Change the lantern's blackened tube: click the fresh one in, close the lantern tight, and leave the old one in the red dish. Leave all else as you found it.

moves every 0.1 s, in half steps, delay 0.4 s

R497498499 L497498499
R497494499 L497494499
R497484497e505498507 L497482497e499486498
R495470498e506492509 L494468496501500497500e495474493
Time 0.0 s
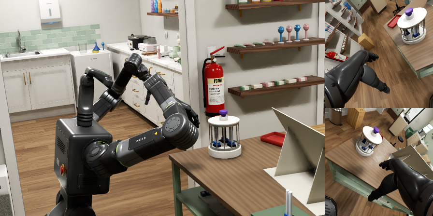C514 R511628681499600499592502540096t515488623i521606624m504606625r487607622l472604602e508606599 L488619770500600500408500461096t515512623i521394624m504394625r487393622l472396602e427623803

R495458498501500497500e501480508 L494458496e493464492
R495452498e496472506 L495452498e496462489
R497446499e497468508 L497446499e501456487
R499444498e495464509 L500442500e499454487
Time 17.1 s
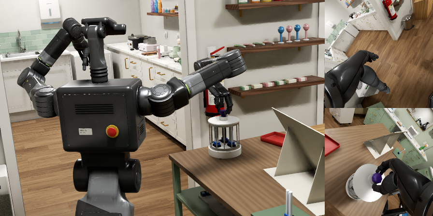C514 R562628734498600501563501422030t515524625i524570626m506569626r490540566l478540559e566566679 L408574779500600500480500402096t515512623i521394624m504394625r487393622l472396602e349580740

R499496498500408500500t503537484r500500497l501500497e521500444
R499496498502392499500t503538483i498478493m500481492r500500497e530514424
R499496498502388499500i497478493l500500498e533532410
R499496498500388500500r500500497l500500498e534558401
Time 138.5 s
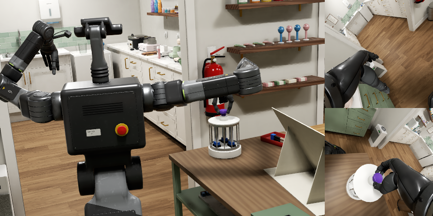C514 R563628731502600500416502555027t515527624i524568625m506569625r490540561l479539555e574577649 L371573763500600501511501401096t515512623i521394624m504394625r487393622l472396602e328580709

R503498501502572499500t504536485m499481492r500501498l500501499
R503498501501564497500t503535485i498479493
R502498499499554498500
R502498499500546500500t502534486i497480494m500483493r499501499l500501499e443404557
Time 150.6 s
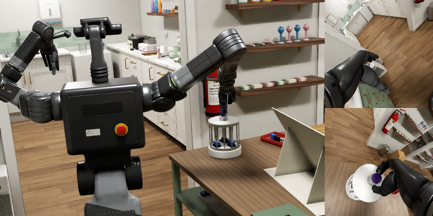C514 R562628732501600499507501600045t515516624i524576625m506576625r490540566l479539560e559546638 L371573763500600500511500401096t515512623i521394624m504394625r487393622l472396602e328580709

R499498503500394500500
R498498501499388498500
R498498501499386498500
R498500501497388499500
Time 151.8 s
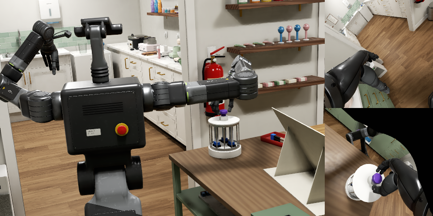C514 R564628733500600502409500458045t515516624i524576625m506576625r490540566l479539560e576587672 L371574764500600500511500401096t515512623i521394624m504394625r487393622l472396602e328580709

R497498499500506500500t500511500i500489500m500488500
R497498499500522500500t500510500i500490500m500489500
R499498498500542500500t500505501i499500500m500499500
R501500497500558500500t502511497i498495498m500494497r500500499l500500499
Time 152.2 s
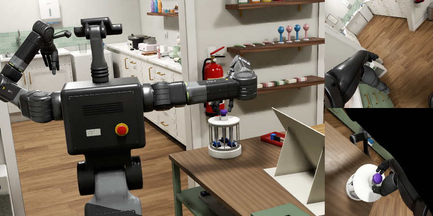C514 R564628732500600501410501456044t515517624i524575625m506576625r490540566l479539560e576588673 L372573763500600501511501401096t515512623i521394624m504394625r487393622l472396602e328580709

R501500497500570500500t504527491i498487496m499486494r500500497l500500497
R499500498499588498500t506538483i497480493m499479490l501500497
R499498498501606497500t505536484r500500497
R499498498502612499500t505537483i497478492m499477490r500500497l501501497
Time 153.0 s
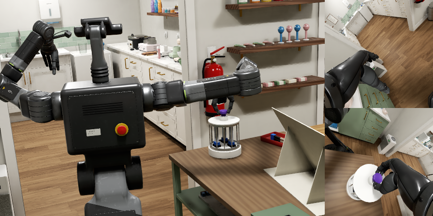C514 R563628732502600500406501533027t515527624i523568625m506569625r490540563l479539557e575579653 L372573763500600500511500401096t515512623i521394624m504394625r487393622l472396602e328580709

R502498499502578499500t503535485i496479493m499479491r500501498l500501498
R502498499499570498500t503533487i496481494m498480492r500501498
R502498499499564498500t503531488i497482494m499481493l500501499e441380542
R502498499502550499500t503530489m499482493r500501499l500501499e440392556
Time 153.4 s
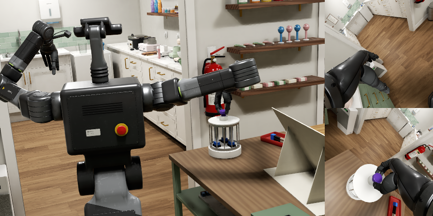C514 R562628732501600499457501590026t515527624i525568625m507568625r490540559l479539554e568566636 L371573763500600501511501401096t515512623i521394624m504394625r487393622l472396602e328580709

R502498499502540499500t502529489m500483493e438404565
R502500499500534500500t502528490i497484495r499501499e450432558
R499500498498534501500m500484494e482478524
R501500497500536500500e513516490
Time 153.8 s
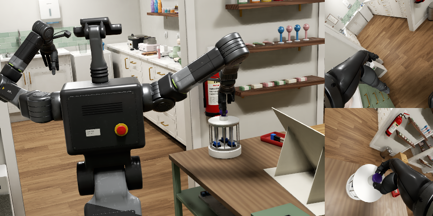C514 R562628732501600499514501599026t515526624i525567625m506568626r490542557l479541551e555538642 L371573763500600501511501401096t515512623i521394624m504394625r487393622l472396602e328580709

R502500499500536500500e531536479
R501500497500554500500e535536497
R502500499499582498500e530524531
R502500499499602498500e523512568
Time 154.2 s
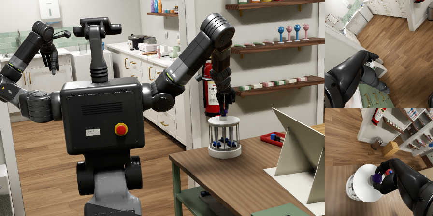C514 R561628732500600499535501593026t515526624i525567625m506568626r490542556l478541551e549530649 L371574763500600500511500401096t515512623i521394624m504394625r487393622l472396602e328580709

R500500500497610499500t503530489m499484493r500501500e515506593
R502500499498612501500e509504606
R502500499500614500500e501506605
R502500499500614500500e493508602
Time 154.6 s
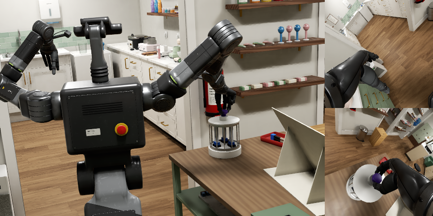C514 R561628733499600499570501571026t515526624i525567625m507567626r490542556l478541551e556536649 L371573763500600501511501401096t515512623i521394624m504394625r487393622l472396602e328580709

R501500497498612501500e488510591
R501500497498614501500
R501500497498614501500e482508569
R501500497500588500500e482504548
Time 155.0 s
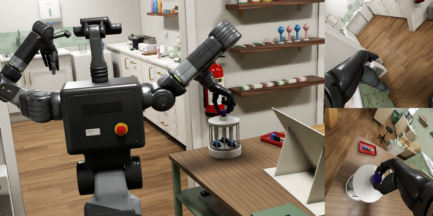C514 R562628733499600500600501497026t515525624i525566625m507567625r490543556l478541551e558538670 L371573763500600501511501401096t515512623i521394624m504394625r487393622l472396602e328580709

R501500497500544500500
hold
Rt505532488
hold
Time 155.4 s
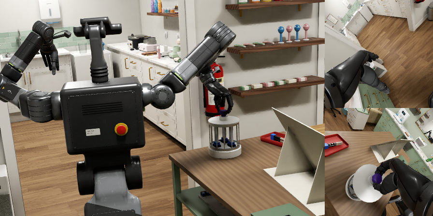C514 R562628734499600500565501424026t514525624i525566625m507567625r490543556l478541551e555540687 L371574764500600500511500401096t515512623i521394624m504394625r487393622l472396602e328580709

Rt503516496i498493498m500492497
R501500497500494500500t500499500i500499500m500499500
R501500497500488500500i500501500m500501500
R499500498501484502500t500499500i500502500m500502500
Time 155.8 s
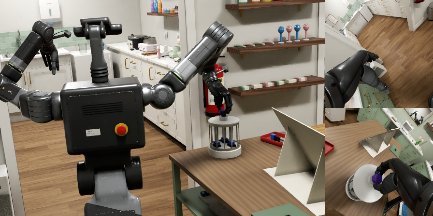C514 R563628734499600500549501413026t513525624i525566625m506567625r490543556l478541551e554540689 L371573764500600500511500401096t515512623i521394624m504394625r487393622l472396602e328580709

R500500500501462502500t500499500i500503500m500502500
R499498498500424500500t500499500i500503500m500503500
R497498499502398499500t500493500i500508500m500508500r500498503l500500502
R497496497502388499500t501494500i499507500m500507500r500499503l500499503e511486425
R499496496500388500500t501497500m500504500r500498507l501498506e511490414
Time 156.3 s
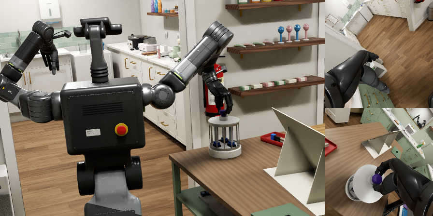C514 R563628734499600500555501417031t514522624i525567625m506568625r490543556l478541551e554540689 L371573763500600500511500401096t515512623i521394624m504394625r487393622l472396602e328580709

R499496496500388500500r500499505e509494402
R497498499502388499500t500501500r500500503l500500503e505498393
R497498499502390499500t500501500r500500502l500500502e497500394
R499498498500396500500r500500502l500500502e489500406
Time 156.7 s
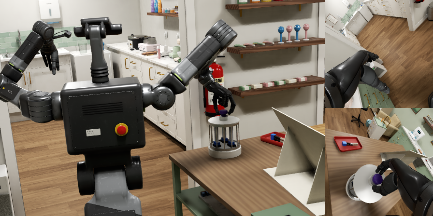C514 R562629734498600500595501469044t514516624i525575625m506576625r490542558l478541553e556537677 L371574764500600500511500401096t515512623i521394624m504394625r487393622l472396602e328580709

R499496498500404500500e484496427
R499496498500412500500r500500501e477484458
R500496500502432499500r500499501e473476487
R501496502502450499500e479478502
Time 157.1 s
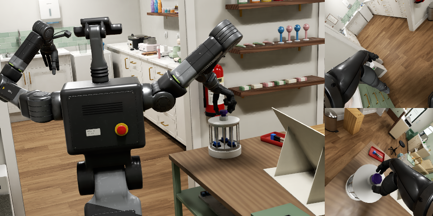C514 R562629733499600499587501549045t515517624i524576625m506576625r490541564l478540558e557537656 L371573763500600500511500401096t515512623i521394624m504394625r487393622l472396602e328580709

R503496503502458499500e504508488
R503496503502460499500e535552458
R500498500500460500500
R499498498500454500500
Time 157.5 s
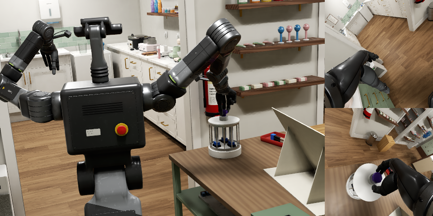C514 R562629732500600498541502591044t515517624i524576625m506576625r490541566l479539559e552534646 L372573763500600501511501401096t515512623i521394624m504394625r487393622l472396602e328580709

R499500498500440500500
R498500501499430498500
R497498503499422498500
R496498501499408498500
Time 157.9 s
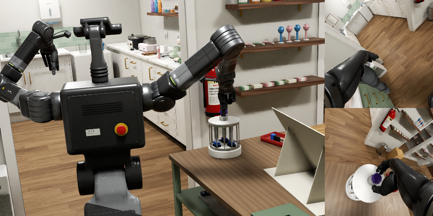C514 R562628732501600499513501599044t515517624i524576625m506576625r490540566l479539559e557543640 L371573763500600500511500401096t515512623i521394624m504394625r487393622l472396602e328580709

R496498501500396500500
R499498503500390500500
R501498502499390498500
R498498501499388498500
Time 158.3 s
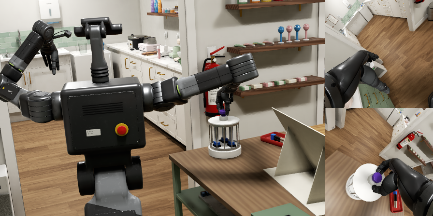C514 R563628731501600500465501594044t515517624i524576625m506576625r490540566l479539559e568566635 L372573763500600501511501401096t515512623i521394624m504394625r487393622l472396602e328580709

R498500501499388498500
R498500501499388496500
R499500498497402497500
R499500498497442497500
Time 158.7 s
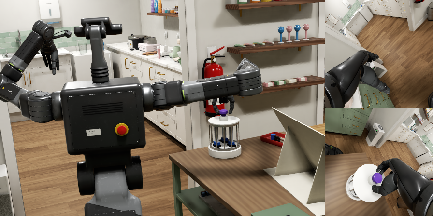C514 R563628732501600501409500541044t515517624i524576625m506576625r490540566l479539559e575579650 L372573763500600501511501401096t515512623i521394624m504394625r487393622l472396602e328580709

hold
R501500497499498498500
hold
R499498498
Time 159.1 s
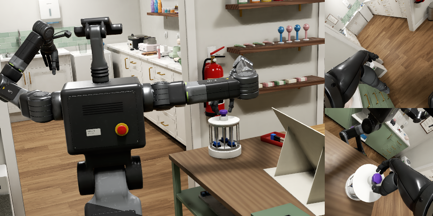C514 R564628732500600502407500464044t515517624i524576625m506576625r490540566l479539559e576587670 L371573763500600501511500401096t515512623i521394624m504394625r487393622l472396602e328580709

hold
R497498499t500501500i500499500m500499500
R497498499500502500500t500507500i500493500m500493500
R497498499500504500500t500512500i500488500m500488500
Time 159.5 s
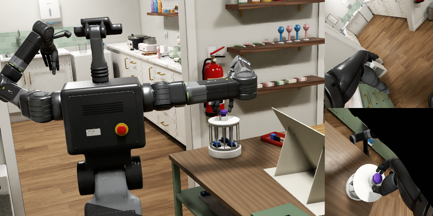C514 R564628732500600501410500456044t515517624i524576625m506576625r490540566l479539559e576587673 L371573763500600501511500401096t515512623i521394624m504394625r487393622l472396602e328580709

R497498499500518500500t500511500i500489500m500489500
R497498499499538498500t500504500i499500500m500500499
R499498498499566498500t501510497i498496498m499494497r500500499
R499498498500592500500t504526491i498488496m499486494r500500497l500500498
R499498498502608499500t505538483i497479493m499479491
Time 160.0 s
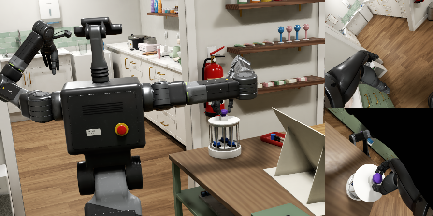C514 R564628732500600501410500457032t515523624i524570625m507570626r490540566l479539559e576587672 L371573763500600500511500401096t515512623i521394624m504394625r487393622l472396602e328580709

R499496498502614499500t505538483i497479493m499479491r500500497l501501497
R497496499502612499500i497478492m499478490r500500497
R500498500502614499500m500478491l501501498
R501498502502610499500m500478491r500500497l500500498e461428427
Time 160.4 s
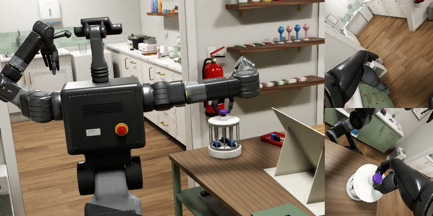C514 R564628732501600500400501501028t515526624i524568625m506569625r490540565l479539559e576583661 L372573763500600500511500401096t515512623i521394624m504394625r487393622l472396602e328580709

R500498500502602499500t504536484i496479493l500500498e456408453
R500498500502588499500t504535485m498479492r500501497l500500498e452394482
R503498501502568499500t504534486i496480494l500501498e455400507
R503498501500550500500t503533486m500480492r500501498l500501498e458410523
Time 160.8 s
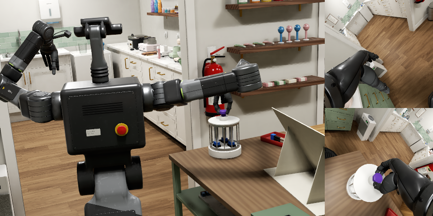C514 R563628731501600499433502574026t515527624i525568625m506569625r490540561l479540555e572572641 L371573763500600501511501401096t515512623i521394624m504394625r487393622l472396602e328580709

R503498501499544498500t502532487i497481494m501482493r500501498e452406541
R504498500501544497500t501531488r500501499e441400558
R504498500501542497500t501530488i498482494m500483493r500501499e431400575
R503498501500534500500t500529489m499484493r500502499l500500499e435418575
